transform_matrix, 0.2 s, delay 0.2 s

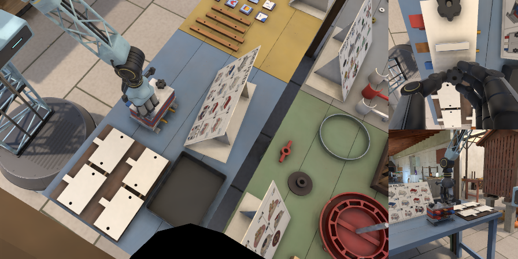R 682 180 142, 0 -1 -100, 98 -21 0, 31, tips 0 -25 175, 30 16 175, 0 29 179, -30 17 176. Base. Camera 1105 -264 1222, -16 38 -91, 89 45 3
matrix: 0.206 0.978 -0.002 0.682 0.978 -0.206 -0.007 0.180 -0.008 -0.001 -1.000 0.142; gripper: 0.031; thumb: 0.000 -0.025 0.175; index: 0.030 0.016 0.175; middle: 0.000 0.029 0.179; ring: -0.030 0.017 0.176
base: 0.000 0.000 0.000

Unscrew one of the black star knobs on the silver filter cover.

matrix: -0.618 0.786 -0.002 0.684 0.786 0.618 0.000 0.179 0.001 -0.002 -1.000 0.142; gripper: 0.016; thumb: 0.000 -0.021 0.174; index: 0.030 0.021 0.177; middle: 0.000 0.019 0.177; ring: -0.030 0.021 0.177
